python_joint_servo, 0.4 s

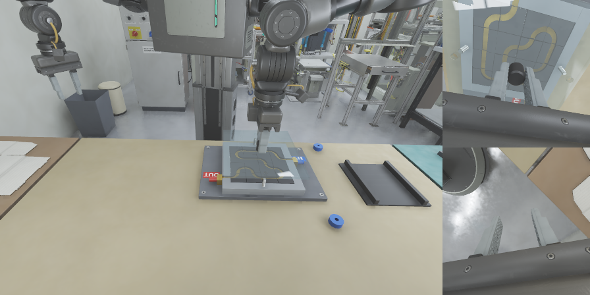R joints 115 51 -125 130 -69 3 -86, 405 -339 994, 0 0 -100, 94 -33 0, 45. L joints 100 45 -114 121 -72 -3 -89, 438 302 943, 0 0 -100, 96 28 0, 23. Torso joints 782. Base. Camera 924 325 1265, -79 -22 -57, -28 96 2
right.servo_j([2.013, 0.890, -2.179, 2.271, -1.203, 0.048, -1.497])
right.gripper.move(0.045)
left.servo_j([1.740, 0.785, -1.991, 2.120, -1.252, -0.053, -1.560])
left.gripper.move(0.023)
torso.move(0.782)
base.move(0.000, 0.000, 0.000)

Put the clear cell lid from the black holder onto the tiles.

right.servo_j([2.013, 0.891, -2.179, 2.271, -1.203, 0.048, -1.498])
left.servo_j([1.729, 0.784, -1.992, 2.116, -1.247, -0.063, -1.564])
left.gripper.move(0.011)
base.move(0.000, 0.000, -0.001)
